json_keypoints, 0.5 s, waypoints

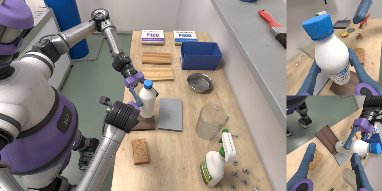R 465 -47 235, -3 63 -78, 72 55 41, 100. L 537 66 191, 60 -71 -36, -77 -64 0, 71. Camera 532 -440 779, -2 66 -75, 100 3 0
{"right": {"points": [469.0, -122.5, 328.4, 421.8, -80.5, 210.0, 508.5, -14.1, 259.8]}, "left": {"points": [464.9, 152.0, 234.6, 502.0, 37.0, 191.1, 571.8, 95.7, 191.2]}}

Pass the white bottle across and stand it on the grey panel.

{"right": {"points": [463.9, -130.9, 289.8, 422.2, -51.8, 189.8, 527.0, -23.2, 240.6]}, "left": {"points": [492.4, 151.0, 254.9, 535.2, 41.3, 210.6, 592.8, 89.8, 210.4]}}
